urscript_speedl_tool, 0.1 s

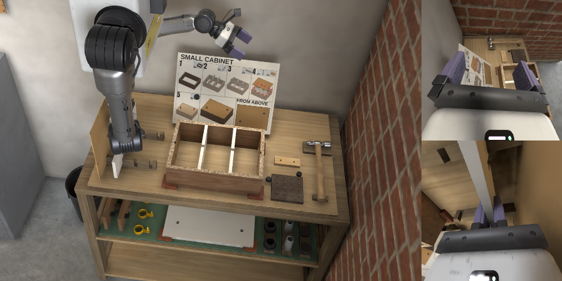R -272 1314 1259, 0 100 0, -99 0 11, 12. L 177 982 1414, 86 44 -24, -30 6 -95, 94. Base. Camera 1416, 4 73 69, 100 -5 0

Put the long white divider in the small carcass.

speedl(in_tool([-0.001, -0.026, -0.183, 0.00, 0.00, 0.00]), a=5) # right
rq_move(239) # right
speedl(in_tool([0.000, 0.000, 0.000, 0.00, 0.00, 0.00]), a=5) # left
rq_move(0) # left
set_base([0.000, 0.000, 0.00])
